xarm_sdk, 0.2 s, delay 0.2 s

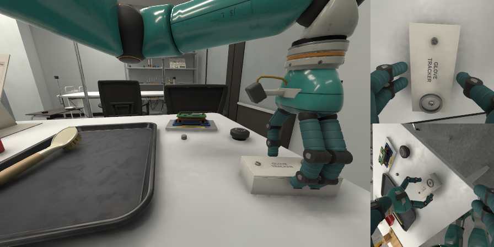R 436 -257 960, 23 60 -77, -27 -72 -64, 109, tips 0 -64 145, 12 63 146, -12 62 147. L 429 -49 793, 0 -1 -100, 95 33 0, 65, tips 0 42 146, 12 -41 146, -12 -41 146. Base. Head 22 17. Camera 178 36 923, 88 36 -29, 38 -92 0
right.set_servo_cartesian([436.5, -257.4, 959.9, -140.0, 0.1, -20.8])
right.set_gripper_position(738)
right.move_thumb(0.0, -64.1, 145.2)
right.move_index(11.5, 62.7, 146.4)
right.move_middle(-11.5, 62.3, 146.9)
left.set_servo_cartesian([429.1, -48.5, 792.8, -179.9, 0.4, 109.0])
left.set_gripper_position(441)
left.move_thumb(0.0, 41.7, 145.6)
left.move_index(11.5, -40.8, 146.5)
left.move_middle(-11.5, -41.0, 146.2)
base.move(0.0, 0.0, 0.0)
head.move(22.4, 17.1)

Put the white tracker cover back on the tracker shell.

right.set_servo_cartesian([436.3, -257.4, 960.0, -140.0, 0.1, -20.8])
right.set_gripper_position(740)
right.move_thumb(0.0, -63.8, 145.3)
right.move_index(11.5, 62.6, 146.8)
right.move_middle(-11.5, 61.7, 146.8)
left.set_servo_cartesian([429.4, -49.3, 787.4, -180.0, 0.5, 109.0])
left.set_gripper_position(445)
left.move_thumb(0.0, 42.3, 146.2)
left.move_index(11.5, -40.3, 146.5)
left.move_middle(-11.5, -41.3, 146.2)
head.move(22.5, 17.0)
